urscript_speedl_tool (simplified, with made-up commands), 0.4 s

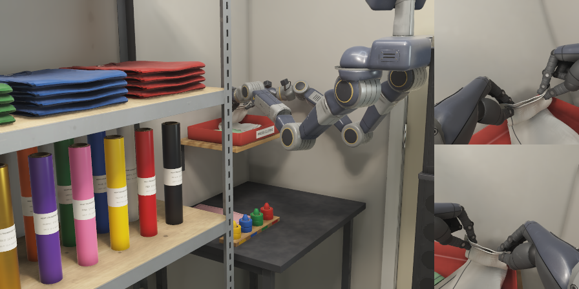R 117 345 2234, -75 65 -8, -56 -56 61, 0, tips 16 38 125, 26 47 125, 5 47 125, -10 43 56, -22 42 51. L 49 344 2169, -13 78 61, 55 57 -61, 0, tips 15 -39 125, 23 -50 126, 7 -51 125, -10 -43 56, -22 -42 51. Base. Camera 1490, 0 22 97, 100 2 0

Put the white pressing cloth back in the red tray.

right: speedl(in_tool([0.004, -0.054, 0.000, 0.20, -0.01, 0.15]), a=5)
right: rq_move(255)
right: set_thumb([0.000, 0.000, 0.000])
right: set_index([0.000, 0.000, 0.000])
right: set_middle([0.000, 0.000, 0.000])
right: set_ring([0.000, 0.000, 0.000])
right: set_little([0.000, 0.000, 0.000])
left: speedl(in_tool([0.001, 0.056, -0.006, -0.22, 0.01, -0.08]), a=5)
left: rq_move(255)
left: set_thumb([0.000, 0.000, 0.000])
left: set_index([0.000, 0.000, 0.000])
left: set_middle([0.000, 0.000, 0.000])
left: set_ring([0.000, 0.000, 0.000])
left: set_little([0.000, 0.000, 0.000])
set_base([0.000, 0.000, 0.000])
